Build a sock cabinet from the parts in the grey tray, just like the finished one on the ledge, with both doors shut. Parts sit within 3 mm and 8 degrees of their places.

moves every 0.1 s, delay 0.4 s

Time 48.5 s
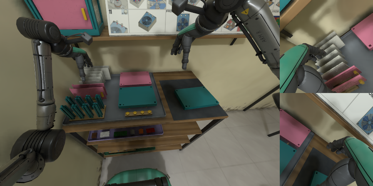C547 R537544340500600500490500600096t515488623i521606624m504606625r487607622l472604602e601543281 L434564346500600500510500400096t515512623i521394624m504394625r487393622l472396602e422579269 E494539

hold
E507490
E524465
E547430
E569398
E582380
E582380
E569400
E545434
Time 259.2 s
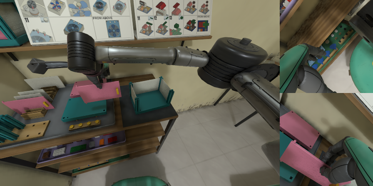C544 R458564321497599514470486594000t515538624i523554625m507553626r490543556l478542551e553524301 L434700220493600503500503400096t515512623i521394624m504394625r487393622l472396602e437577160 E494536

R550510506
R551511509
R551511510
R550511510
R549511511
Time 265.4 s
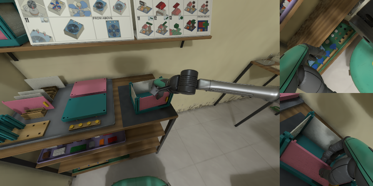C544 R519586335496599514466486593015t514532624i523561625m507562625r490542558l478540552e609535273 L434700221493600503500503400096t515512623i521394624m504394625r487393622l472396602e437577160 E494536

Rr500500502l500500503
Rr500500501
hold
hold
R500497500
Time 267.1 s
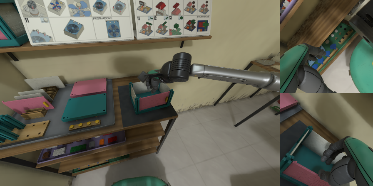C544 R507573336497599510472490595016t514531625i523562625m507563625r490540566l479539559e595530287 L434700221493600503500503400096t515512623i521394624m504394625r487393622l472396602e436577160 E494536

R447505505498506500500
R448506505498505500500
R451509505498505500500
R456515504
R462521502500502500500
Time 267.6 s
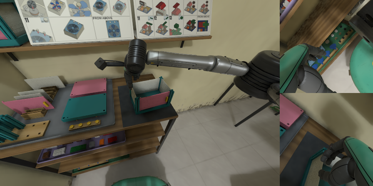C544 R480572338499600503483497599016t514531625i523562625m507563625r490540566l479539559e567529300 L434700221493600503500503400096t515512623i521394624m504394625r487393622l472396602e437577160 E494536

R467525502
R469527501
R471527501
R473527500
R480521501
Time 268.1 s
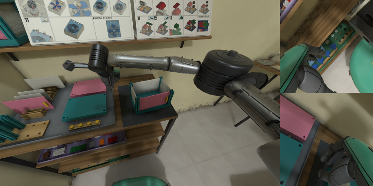C544 R455581340500600500490500599016t514531625i523562625m507563625r490540566l479539559e543532301 L434700221493600503500503400096t515512623i521394624m504394625r487393622l472396602e437577160 E494536

R487514500
R494506500
hold
hold
hold
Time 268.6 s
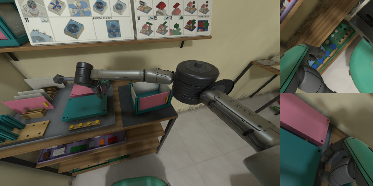C544 R444592340500600500490500599016t514531625i523562625m507563625r490540566l479539559e530537298 L434700221493600503500503400096t515512623i521394624m504394625r487393622l472396602e437577160 E494536

hold
B501501505
B504503519
B507506537
R498501501 B508507546
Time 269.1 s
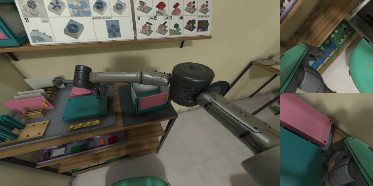C544 R443593340500600500490500599016t514531625i523562625m507563625r490540566l479539559e530537298 L434700221493600503500503400096t515512623i521394624m504394625r487393622l472396602e437577160 E494536

B507507544
B505504530
hold
hold
hold
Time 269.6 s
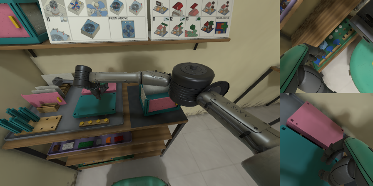C544 R443593340500600500490500599016t514531625i523562625m507563625r490540566l479539559e530537297 L434700220494600503500503400096t515512623i521394624m504394625r487393622l472396602e437577159 E494536

hold
hold
Rt500499500i501503501
Rt500485502i501519501m500510501r500500505l500500501
Rt500462500i500543496m500533500r499507525l501498513
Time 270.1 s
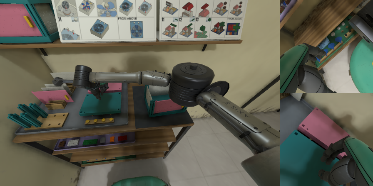C544 R443593340500600500490500599016t514531625i523562625m507563625r490540566l479539559e530537298 L434700221493600503500503400096t515512623i521394624m504394625r487393622l472396602e437577160 E494536

Rt500446489i500556485m498551492r497543547l497518539
Rt499450481i497546481m497550485r493577537l492559540
Rt498469482r496575514l489583510
Rt501486490i497510493m499515491r502548492l492563489
Ri499503498m500508495r504517493l498530480
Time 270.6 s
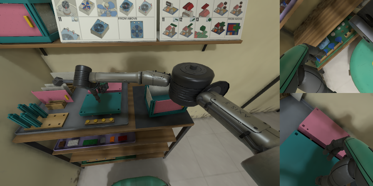C544 R443593340500600500490500599096t515486622i524613618m506604622r486562607l478545589e530537298 L434700221493600503500503400096t515512623i521394624m504394625r487393622l472396602e437577160 E494536

Rt502498497m500505496r503510494l501509490
Rm500503498l501505494
Rt500500499l501501499
Rr500501499
Rl500501500
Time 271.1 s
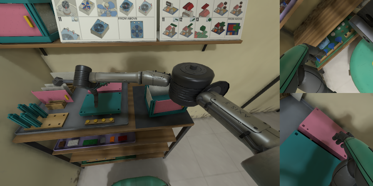C544 R443593340500600500490500599096t515464607i521630607m504629609r488627607l469623586e530537298 L434700221493600503500503400096t515512623i521394624m504394625r487393622l472396602e437577160 E494536

hold
hold
Rt500503504i500495505m500498502r500499501
Rt501510510i500491509m500491508r500494505l500498502
Rt502517513i500478515m500483513r500488510l501493508
Rt501519512i500481512m500481513r500486512l501487512
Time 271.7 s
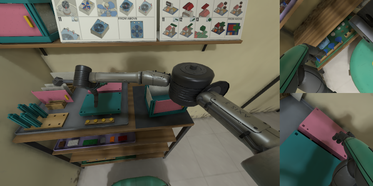C544 R443593340500600500490500599096t515464606i521630607m504630608r488631604l470624584e530537298 L434700221493600503500503400096t515512623i521394624m504394625r487393622l472396602e437577160 E494536

Rt499515508m500486509r500484511l501486512
Rt499508504i500495503m500492505
Rm500496502r500491504l501494504
Rl501496502
R501499500 L500497501
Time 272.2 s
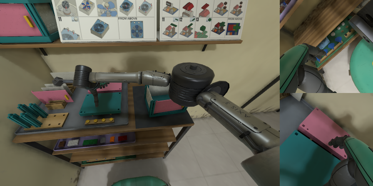C544 R443593340500600500490500599096t516482621i521609623m504612622r488618616l471614595e530537298 L434700221493600503500503400096t515512623i521394624m504394625r487393622l472396602e437577160 E494536

R503499500l501498501 L498492505502500500500
R507499501l500498501 L495483511504499500500
R511498501500501501500l500499501 L492472519507499499500
R516498502 L490463525508499499500
R519497502500501501500 L488458530510498499500
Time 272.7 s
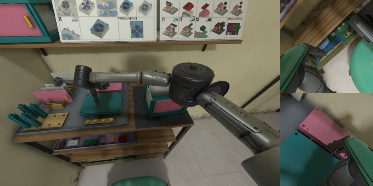C544 R443593340500600500490500599096t515488623i521604625m504606625r488607621l472604602e530537298 L434699221493600504500504400096t515512623i521394624m504394625r487393622l472396602e437576159 E494536

R521497503500501501500l500501500 L487456531510498499500
R522497503499501501500 L486456532510498500500
R522497503499501501500l500501499 L486457532510499500500
R522497503 L486457531511499499500
R521497503500501502500 L487456531511498499500
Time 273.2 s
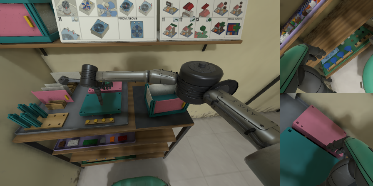C544 R451592341498600501491499600096t515487623i521604625m504606625r488607621l472603603e539537300 L428680235495598518503518402096t515512623i521394624m504394625r487393622l472396602e433569154 E494536

R521497503 L487456531511498499500
R521497503499501501500 L487457531510498499500
R521497503499501501500 L487458531510499499500
R520497503 L487457531511498500500
R518497503500501501500 L487456531512499500500
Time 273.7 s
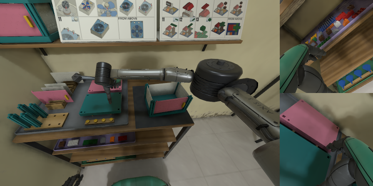C544 R461591342495600500493499600096t515488623i521604625m504606625r488607621l473601604e551536301 L422660250495594534506534406096t515512623i521394624m504394625r487393622l472396602e429563152 E494536

R515497502 L487456529512499500500
R511498501 L487455528513499501500
R506499501 L487455526514499502500
L488454526515500502500
R501500500 L488454526515500501500
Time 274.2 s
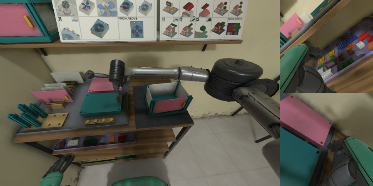C544 R472589344493600500494500600096t515488623i521604625m504606625r488607621l473601604e560535301 L415635268495585552508552415096t515512623i521394624m504394625r487393622l472396602e425562152 E494536

R500500500500500501500 L489454525514500501500
L490455526513500502500
L491459531510500502500
L493467538
L498475546497500499500
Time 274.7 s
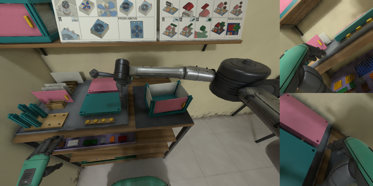C544 R474589344493600500494500600096t515488623i521604625m504606625r488607621l473601604e562535300 L409613281493571570508570429096t515512623i521394624m504394625r487393622l472396602e422564154 E494536

L501481550491500499500
L503485550488499499500
L504488546485499499500
L505490538483499499500
L506491531482498500500
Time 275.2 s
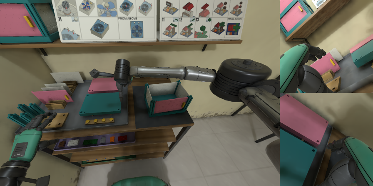C544 R473589344493600500494500600096t515488623i521604625m504606625r488607621l473601604e562535300 L406595301493566575507575434096t515512623i521394624m504394625r487393622l472396602e417580168 E494536

L506492526481498500500
L507491524481498500500e479506562
L507492523480498500500e480500564
L507492523480498500500
L506493523480498500500
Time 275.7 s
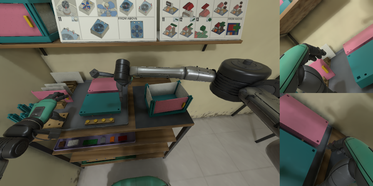C544 R473589344493600500494500600096t515488623i521604625m504606625r488607621l473601604e562535300 L409591320493584553509554416096t515512623i521394624m504394625r487393622l472396602e409594198 E494536

L506494522481498499500
L504497521482498499500
L502500518484499499500
L500503512489499499500
L499503507494499499500
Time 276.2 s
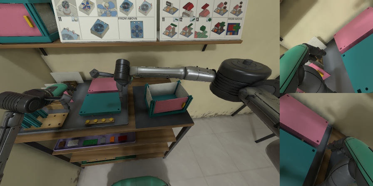C544 R473589344493600500494500600096t515488623i521604625m504606625r488607621l473601604e562535300 L412588331492597521513522403096t515512623i521394624m504394625r487393622l472396602e401591231 E494536

R500499499 L499502502497500499500
L500500500
hold
hold
R500501500 L500501500
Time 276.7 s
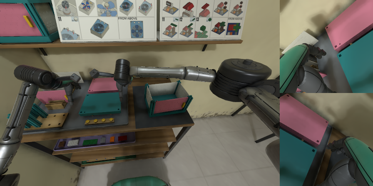C544 R473589344493600500494500600096t515488623i521604625m504606625r488607621l473601604e562535300 L412589337493600499515500401096t515512623i521394624m504394625r487393622l472396602e401586245 E494536

R500503500 L500503500
R500505499 L500504500
R500505499 L499505500
R500505499 L499506500
R500505500 L500505500
R500505500 L500505500501500501500
